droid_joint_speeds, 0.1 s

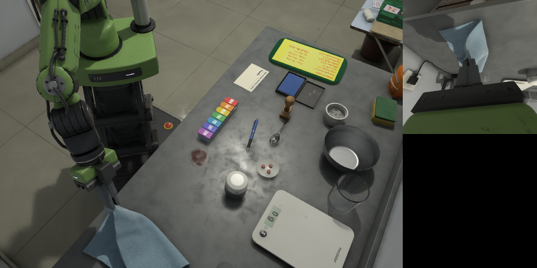R joints -6 49 -16 89 -21 13 -38, 589 19 878, 47 13 -87, -66 71 -25, 4. Torso joints 171. Camera 913 172 1571, -56 11 -82, 19 98 0

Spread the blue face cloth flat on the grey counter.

[-0.85, -0.27, -0.27, 1.01, 0.46, -0.89, 0.20, 0.94, -0.005]
